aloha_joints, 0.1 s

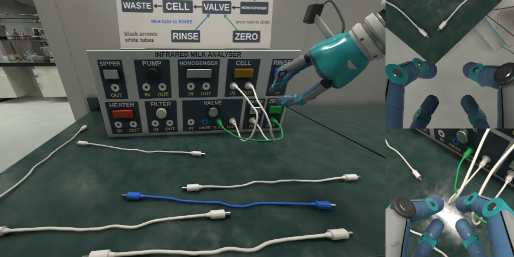R joints 105 78 -119 128 -142 23 27, 485 -219 197, 59 43 -68, 3 -86 -51, 22, tips 0 -17 123, 18 0 123, 0 18 124, -18 0 123. L joints 94 87 -61 126 -62 99 -26, 330 299 336, 0 0 -100, 0 -100 0, 40, tips 0 27 123, 27 0 123, 0 -27 123, -27 0 123. Torso joints 433. Base. Head -5 26. Camera 168 -8 277, 90 -7 -44, -8 -100 0
[1.635, 1.515, -1.069, 2.197, -1.078, 1.724, -0.461, 0.32, 0.000, 0.027, 0.123, 0.027, 0.000, 0.123, 0.000, -0.027, 0.123, -0.027, 0.000, 0.123, 1.841, 1.361, -2.072, 2.226, -2.483, 0.409, 0.474, 0.17, 0.000, -0.017, 0.123, 0.018, 0.000, 0.123, 0.000, 0.018, 0.124, -0.018, 0.000, 0.123, 0.433, 0.000, 0.000, 0.000, -0.079, 0.451]

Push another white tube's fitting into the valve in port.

[1.636, 1.513, -1.070, 2.198, -1.079, 1.723, -0.459, 0.32, 0.000, 0.027, 0.123, 0.027, 0.000, 0.123, 0.000, -0.027, 0.123, -0.027, 0.000, 0.123, 1.801, 1.314, -2.058, 2.201, -2.453, 0.324, 0.353, 0.17, 0.000, -0.017, 0.123, 0.018, 0.000, 0.123, 0.000, 0.018, 0.124, -0.018, 0.000, 0.123, 0.433, 0.000, 0.000, 0.000, -0.081, 0.450]
